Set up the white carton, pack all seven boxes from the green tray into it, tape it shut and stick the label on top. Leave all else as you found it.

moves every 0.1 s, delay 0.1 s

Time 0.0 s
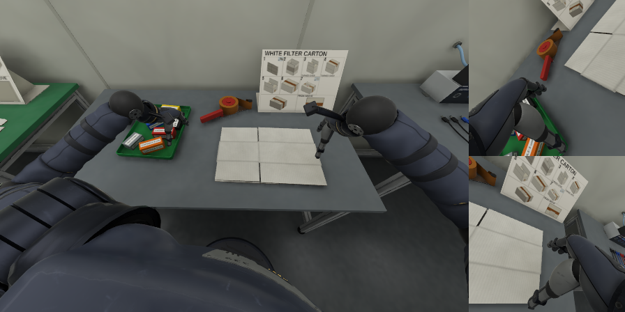C555 R569600334500600500538500593096t515488623i521606624m504606625r487607622l472604602e617578259 L443613357500600500463500407096t515512623i521394624m504394625r487393622l472396602e378588282 E522555

hold
R500497500 L500497500
R500490500e500491500 L500490500e500491500
R500482500e500482500 L500482500e500482500
R500480500e500479499 L500480499e500479499
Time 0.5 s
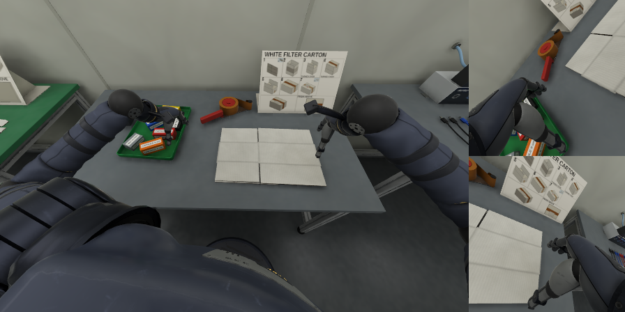C555 R569599334500600500538500593096t515488623i521606624m504606625r487607622l472604602e617577260 L443612357500600500463500407096t515512623i521394624m504394625r487393622l472396602e378588282 E522555

R500483499e500482499 L500483499e500482499
R500490500e500489499 L500490500e500489500
hold
hold
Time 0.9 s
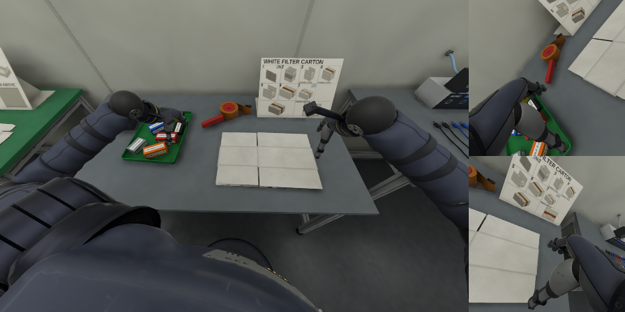C555 R569600334500600500538500593096t515488623i521606624m504606625r487607622l472604602e617578260 L443613357500600500463500407096t515512623i521394624m504394625r487393622l472396602e378588282 E522555

hold
hold
R500499499
R500487499 L500489500
R501466500 L500471500
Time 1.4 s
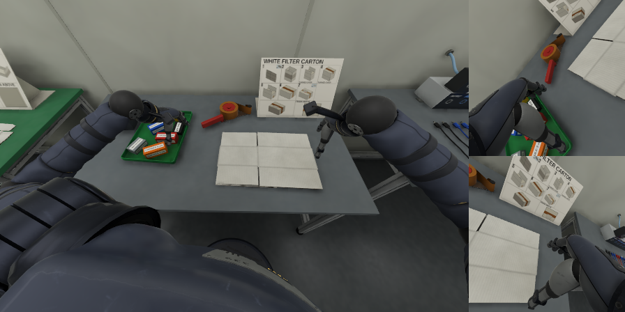C555 R569599334500600500538500593096t515488623i521606624m504606625r487607622l472604602e617577260 L443612357500600500463500407096t515512623i521394624m504394625r487393622l472396602e377587283 E522555

R501452499 L500458500
R503451497500498500500e503469508 L500455500
R508459491500495500500e512466495 L500455500
R516469484500492500500e516476483 L500455499
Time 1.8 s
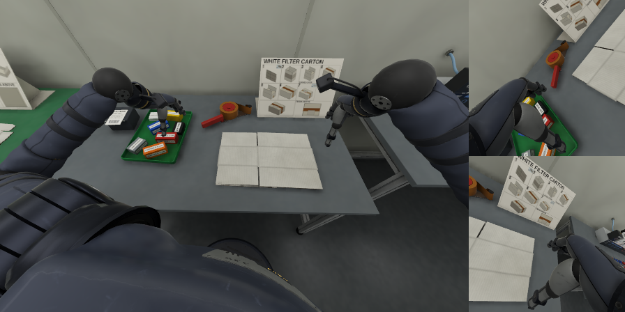C555 R570580333500600500535500593096t515488623i521606624m504606625r487607622l472604602e619565262 L443595357500600500463500407096t515512623i521394624m504394625r487393622l472396602e376577290 E522555

R523480477500488500500e521491469 L501455499
R530489470500485500500 L501455500
R534495466499483500500 L500466499
R535497466499482500500 L500484499
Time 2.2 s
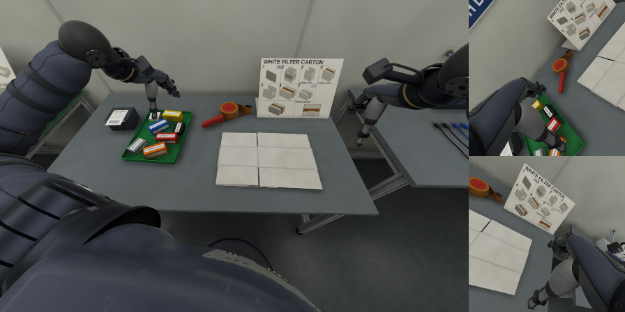C555 R581572322501600500516500599096t515488623i521606624m504606625r487607622l472604602e629563244 L443575357500600500463500407096t515512623i521394624m504394625r487393622l472396602e374560294 E522555

R535497466500482501500e516504442
R534497466500482501500 L499500501
R526497474500486500500
R513498488
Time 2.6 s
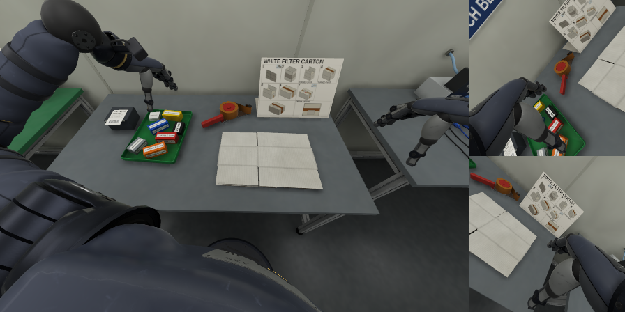C555 R596570307500600500490500599096t515488623i521606624m504606625r487607622l472604602e634562221 L443573357500600500463500407096t515512623i521394624m504394625r487393622l472396602e373558294 E522555

hold
R499501501499500500500
hold
hold
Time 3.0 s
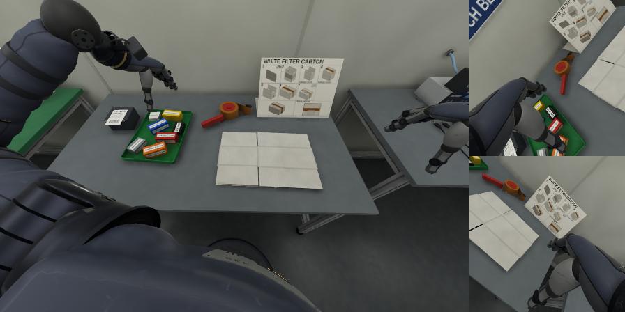C555 R598570305500600500486500599096t515488623i521606624m504606625r487607622l472604602e634562219 L443573357500600500463500407096t515512623i521394624m504394625r487393622l472396602e374559293 E522555

hold
L501500499
R500500500
L500500500
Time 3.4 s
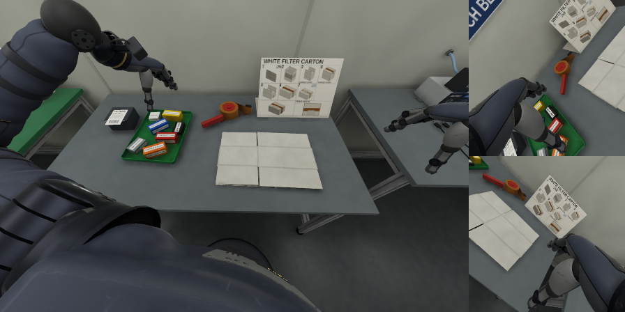C555 R598570305500600500486500599096t515488623i521606624m504606625r487607622l472604602e634562220 L443573357500600500463500407096t515512623i521394624m504394625r487393622l472396602e373559294 E522555

hold
hold
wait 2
L502500500500501500500
L503501500500502499500e501501501
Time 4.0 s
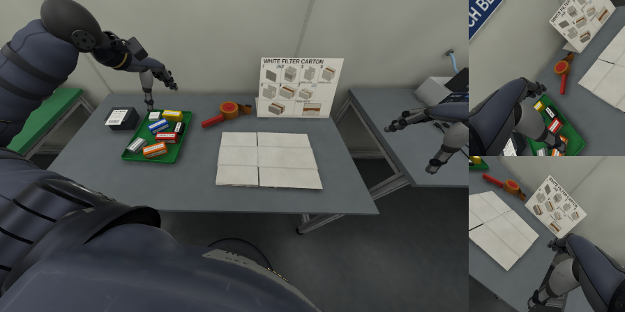C555 R598570305500600500486500599096t515488623i521606624m504606625r487607622l472604602e634562220 L444573357500600500462500407096t515512623i521394624m504394625r487393622l472396602e373558294 E522555

L505501500499502499500e501505503
L506501500499502499500e502503504
L508501500500503498500e502502503
L509503500499504498500e502504504
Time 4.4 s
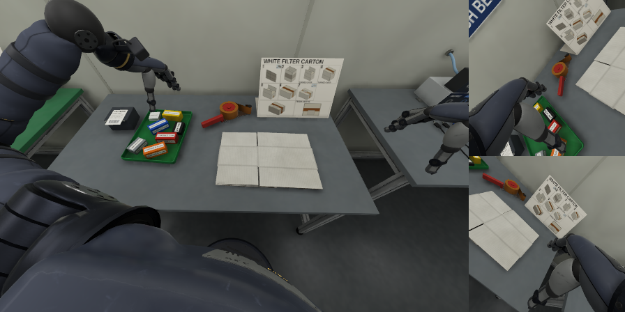C555 R598570305500600500487500599096t515488623i521606624m504606625r487607622l472604602e634562219 L446573357502600499459500409096t515512623i521394624m504394625r487393622l472396602e374559295 E522555

L510502500499504498500e503505506
L512501500499505498500e504503507
L514501499499506498500e504502507
L516501499500506498500e505500508
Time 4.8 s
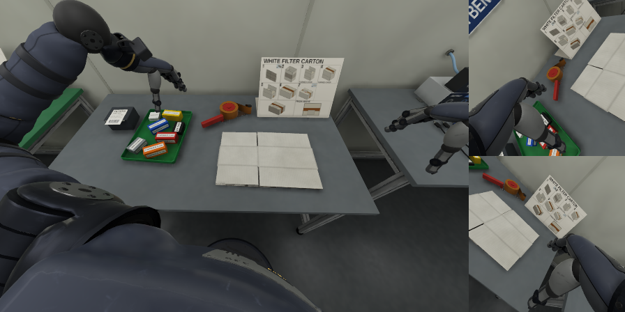C555 R598570305500600500486500599096t515488623i521606624m504606625r487607622l472604602e634562219 L451574356504600497452500412096t515512623i521394624m504394625r487393622l472396602e376561298 E522555

L517501499500506498500e504501508
L517500499500507498500e505500509
L517499499500507498500e505499509
L518498499500507498500e506497510
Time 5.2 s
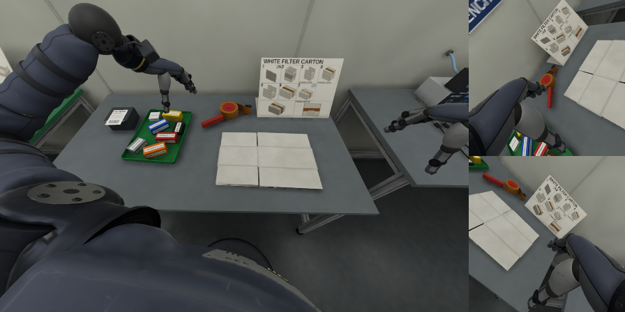C555 R598570305500600500486500599096t515488623i521606624m504606625r487607622l472604602e634562220 L459574356507600497444501417096t515512623i521394624m504394625r487393622l472396602e378560302 E522555

L518498499500508499500e507495511
L517498498500508500500e506493510
L516498498501507500500e506491509
L515498498501506500500e506492509
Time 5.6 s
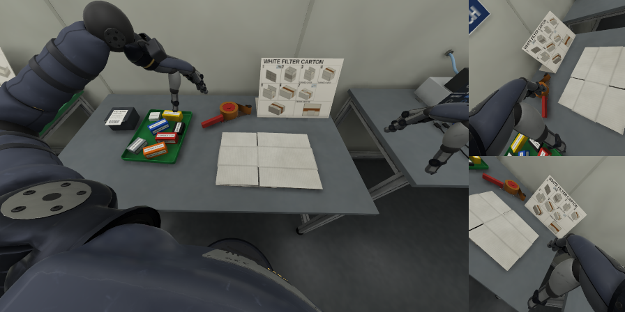C555 R598571305500600500487500599096t515488623i521606624m504606625r487607622l472604602e634562219 L466574355507600496434501425096t515512623i521394624m504394625r487393622l472396602e381558307 E522555

L514497497501506501500e506491509
L513497498501506501500e505491508
L511497499501506501500e503489506
L510497498501505501500e504490506
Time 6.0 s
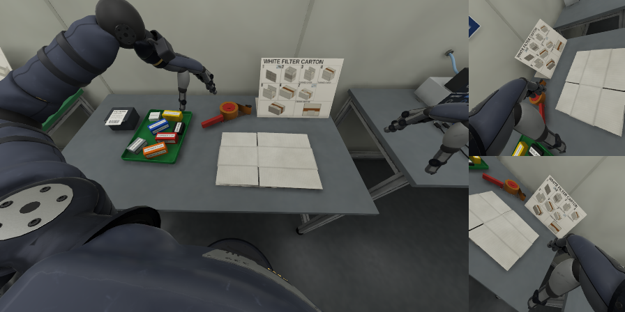C555 R598570305500600500486500599096t515488623i521606624m504606625r487607622l472604602e634562220 L472573355505600497428501431096t515512623i521394624m504394625r487393622l472396602e384554311 E522555

L508497498501504501500e503490505
Re500498500 L506498499501504502500e503489503
L505498499502503502500e503491503
L505497499501502501500e502493502
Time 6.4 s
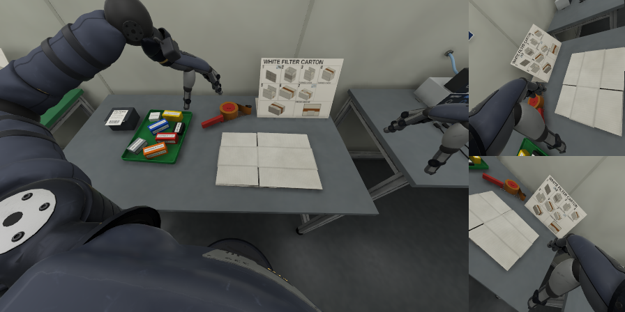C555 R598570305500600500486500599096t515488623i521606624m504606625r487607622l472604602e634561219 L476571354502600498423501436096t515512623i521394624m504394625r487393622l472396602e385549312 E522555

Re500502501 L504498499501502501500e501492502
L502499500501502501500e502493501
L501499500e502496501
Le501497501
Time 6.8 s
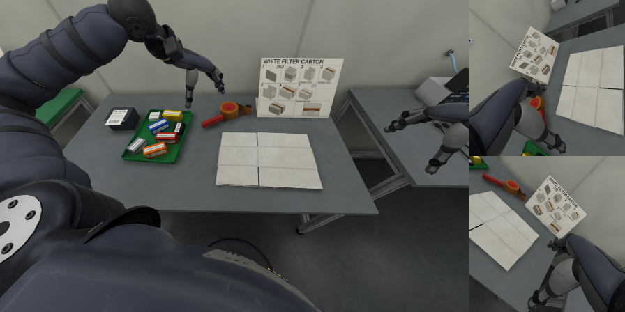C555 R598570305500600500487500599096t515488623i521606624m504606625r487607622l472604602e634562220 L477571354500600500421500438096t515512623i521394624m504394625r487393622l472396602e386547313 E522555

L500499500500500501500
L500499500
hold
hold
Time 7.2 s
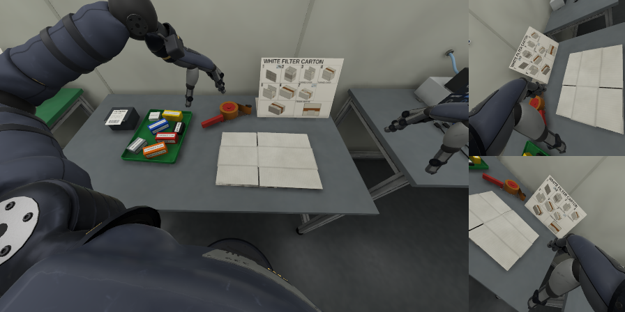C555 R598570305500600500486500599096t515488623i521606624m504606625r487607622l472604602e634562220 L477570354500600500421499438096t515512623i521394624m504394625r487393622l472396602e386547313 E522555

hold
hold
L499500501
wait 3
B500500502
